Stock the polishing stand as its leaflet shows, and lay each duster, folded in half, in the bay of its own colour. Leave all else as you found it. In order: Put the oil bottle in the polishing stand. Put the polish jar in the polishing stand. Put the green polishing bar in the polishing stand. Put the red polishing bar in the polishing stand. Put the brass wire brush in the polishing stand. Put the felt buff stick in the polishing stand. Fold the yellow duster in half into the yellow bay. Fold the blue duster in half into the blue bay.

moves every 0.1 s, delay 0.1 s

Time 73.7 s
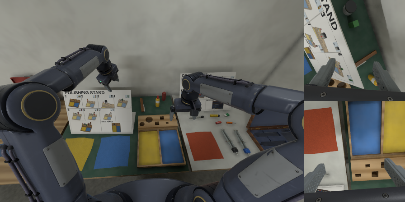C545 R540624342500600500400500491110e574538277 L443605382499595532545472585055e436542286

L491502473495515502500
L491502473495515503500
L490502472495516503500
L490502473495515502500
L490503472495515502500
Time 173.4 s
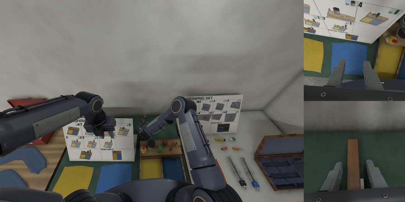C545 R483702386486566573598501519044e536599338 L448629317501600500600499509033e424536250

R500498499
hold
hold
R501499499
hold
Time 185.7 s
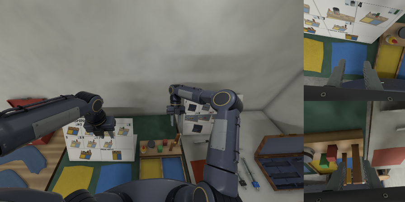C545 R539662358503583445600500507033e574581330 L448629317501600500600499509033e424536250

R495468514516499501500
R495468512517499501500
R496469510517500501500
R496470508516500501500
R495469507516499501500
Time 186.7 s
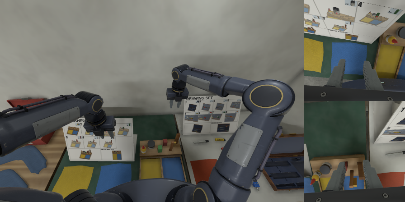C545 R534630369499600501600500509033e578554307 L448629318501600500600499509033e424536251

hold
hold
B499502500
B496508500
B491515500
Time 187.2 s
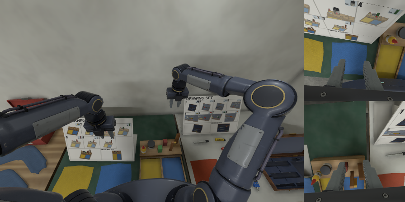C545 R533630369499600501600501509033e577555306 L448629317501600500600499509033e423536250

B487522500
B483528499
B480534499
B476541499
B473546500
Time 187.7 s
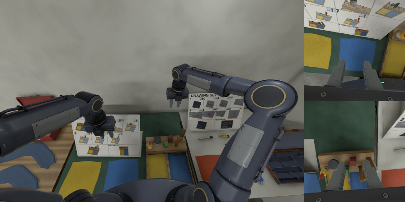C545 R533630369499600501600501509033e578554306 L448629317501600500600499509033e423536250

B470551500
B468555499
B466559499
B465560499
B464561499
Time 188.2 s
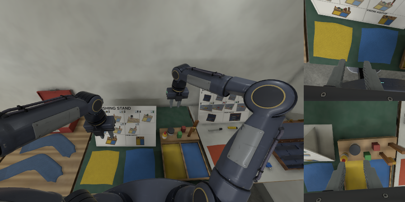C545 R534630369499600501600501509033e578554306 L448629317501600500600499509033e424536250

B464561499
B464561499
B465560499
B465559500
B466557500
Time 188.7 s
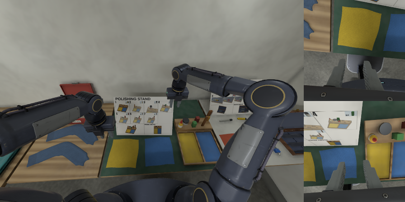C545 R534630369499600501600501509033e575555305 L448629318501600500600499509033e421536248

B469553499
B473547499
B475543499
B478537500
B481532500
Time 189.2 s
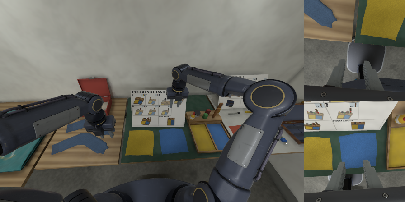C545 R534630369500600501600500509033e577555306 L448629318501600500600499509033e422536249

B486525500
B490518499
B493511499
hold
hold
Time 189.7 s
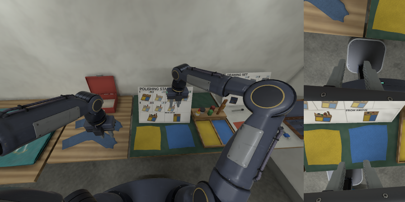C545 R534630370500600501600500509033e579555307 L448629318501600500600499509033e425536251

hold
hold
hold
R490509500500501500504 L510510502500501500503
R480521501 L521522507
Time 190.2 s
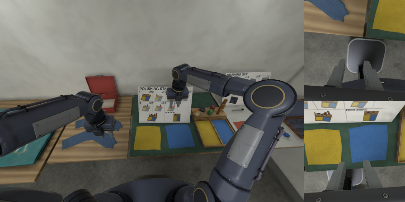C545 R534630369499600501600500509033e578555307 L448629318501600500600499509033e424536250

R476527503500502500500 L525528510500502500500
R476527503500502500500 L525528510
R477526503500502500500 L525527509500502500500
R477526503 L527527509
R478526503501502500500 L526527510501502500500
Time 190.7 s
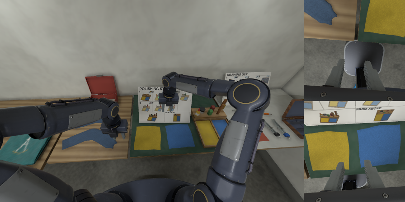C545 R521645371500600500600500505037e570562318 L461644323500600500600500505036e436536270

R478527503501502500500 L526528509501502500500
R477526503500502500500 L526527509500502500500
R476526503 L527526509500502500500
R477526502500502500500 L525527509
R478527501 L523528510501501500500
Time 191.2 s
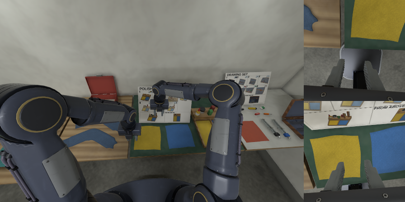C545 R510658373500600500600500503037e563568324 L474658328500600500600500502036e447540284

R480528501 L520529511
R483530501 L518529510500501500500
R485531500 L517531509
R487532499 L516532509
R488532498501501500500 L514533508
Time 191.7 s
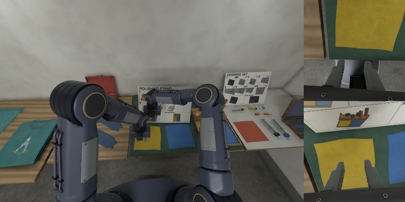C545 R499676373500600500600500501037e552580332 L486676335499600499600501501036e463552301

R487533497 L512535508
R488532498 L512535508
R488532498 L512534508
R492520498 L508521505
hold
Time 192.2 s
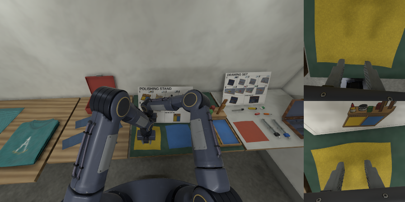C545 R492694372500600500600500500037e544590336 L492694340499600499600501501036e472566311

hold
hold
hold
hold
L500498499
hold
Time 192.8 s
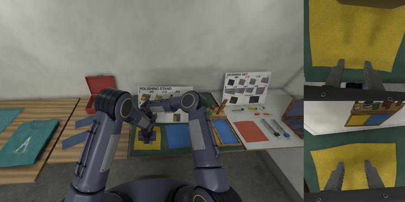C545 R492694372500600500600500500037e545590336 L493694340500600500600500501036e472566311

hold
hold
R500506499 L500506499
R500514499500500501500 L500514499501501499500
R499517499 L499517499
R499515498 L498515499
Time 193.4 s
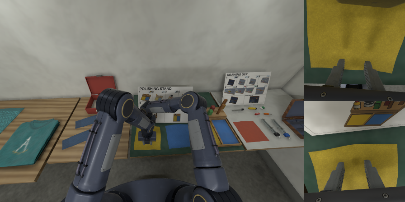C545 R492697373500600500600500500037e544591337 L493697340500600500600500500036e473568312

R499508498 L498508500500500500500
hold
R500499499 L500499499
hold
hold
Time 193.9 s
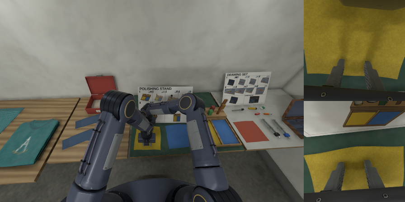C545 R492701372499600500600501500037e543594337 L492701340500600500600500500036e473571314

hold
R500501499 L500501499
R500504499 L500504499
R500506499 L499506499
R499505499 L499504499
R499503499 L500502499
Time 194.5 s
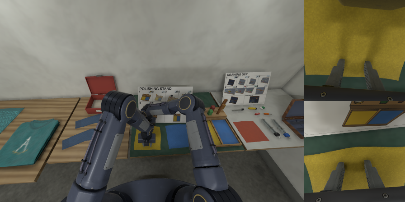C545 R492703372499600500600501500037e543595338 L492703340500600500600500500036e474572315

L500502499
L500502499
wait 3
L500501499
hold
hold
R499502499500500500490 L500501499500500500490
R499501499500500500490 L500502499500500500490
R499501499500500500490 L500501499500500500490
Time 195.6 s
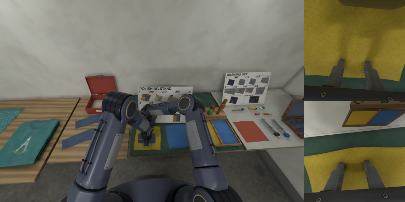C545 R492703372500600500600500500037e543596338 L492703340500600500600500500036e474572315

L500501499500500500490
R500502499500500500490 L499501499500500500490
R500502499500500500490 L499502499500500500490
R500502499500500500490 L499502499500500500492
R500502499500500500491 L500501499500500500493
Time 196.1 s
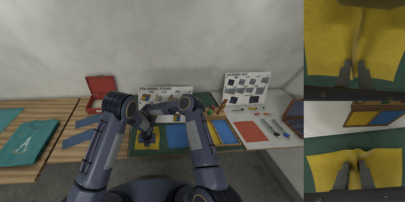C545 R492703373500600500600500500012e543596338 L492703340500600500600500500008e474572315

R500502499500500500494
L501502499500500500495
hold
L501501499
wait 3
R501501498
hold
R500502499
hold
